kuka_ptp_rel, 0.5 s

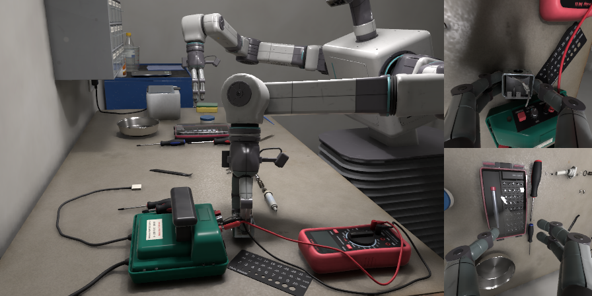R joints 113 37 -74 97 102 -91 -28, 685 -101 141, 0 31 -95, 0 95 31, 62, tips 0 -40 146, 12 39 146, -12 39 146. L joints 126 68 -109 101 77 -90 -67, 668 522 30, 5 31 -95, 15 94 31, 45, tips 0 31 145, 12 -31 147, -12 -31 147. Torso joints 80. Camera 816 1089 381, -17 -93 -33, -98 17 2

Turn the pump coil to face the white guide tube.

R: PTP_REL {A1 -0.01, A2 0.07, A3 0.03, A4 0.11, A5 0.01, A6 0.01, A7 0.03}
R: GRIP(62.3)
L: PTP_REL {A1 1.55, A2 0.14, A3 -0.93, A4 0.79, A5 0.56, A6 -0.50, A7 0.38}
L: GRIP(29.2)
L: SET_thumb({thumb_x 0.0, thumb_y -8.6, thumb_z -5.2})
L: SET_index({index_x 0.0, index_y 7.9, index_z -3.1})
L: SET_middle({middle_x 0.0, middle_y 8.3, middle_z -3.2})
